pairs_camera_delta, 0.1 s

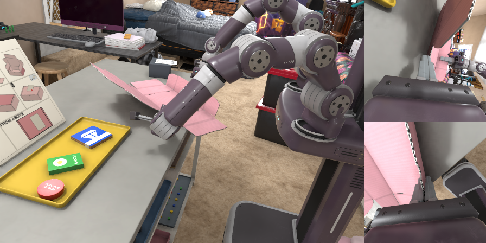R 59 -108 1159, -32 90 30, 76 6 64, 7. L -65 -7 911, -10 -7 99, 39 -92 -3, 0. Base. Camera 1283, 10 -88 -47

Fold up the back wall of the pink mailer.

R: position x=+0 y=+0 z=+0 rotation rx=-0.2 ry=+0.1 rz=-0.1 grip=-7 | L: position x=-3 y=-2 z=+24 rotation rx=+0.0 ry=+0.0 rz=+0.1 | base forward=+0 left=+0 turn_left=+0.0
